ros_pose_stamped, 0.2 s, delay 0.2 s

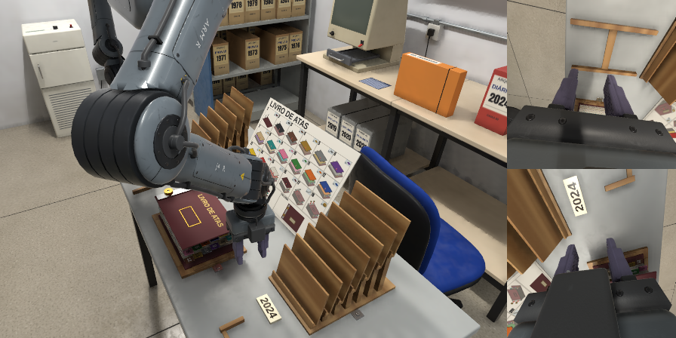R 47 -280 139, -1 -1 -100, -99 13 1, 46. L -60 333 163, 0 -15 -99, 100 0 0, 41. Base. Camera -231 -797 773, 40 72 -57, 88 -48 0
right_pose: {position: {x: 0.0473, y: -0.2800, z: 0.1386}, orientation: {x: 0.659, y: -0.752, z: 0.001, w: 0.006}}
right_gripper: {position: 0.0461}
left_pose: {position: {x: -0.0600, y: 0.3329, z: 0.1628}, orientation: {x: 0.706, y: 0.704, z: -0.052, w: 0.051}}
left_gripper: {position: 0.0413}
base: {forward: 0.0000, left: 0.0000, turn_left: 0.000}

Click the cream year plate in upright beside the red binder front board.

right_pose: {position: {x: 0.0605, y: -0.3426, z: 0.0735}, orientation: {x: 0.687, y: -0.727, z: -0.001, w: 0.007}}
left_pose: {position: {x: -0.0599, y: 0.3331, z: 0.1630}, orientation: {x: 0.706, y: 0.704, z: -0.052, w: 0.051}}
base: {forward: 0.0000, left: 0.0001, turn_left: 0.000}
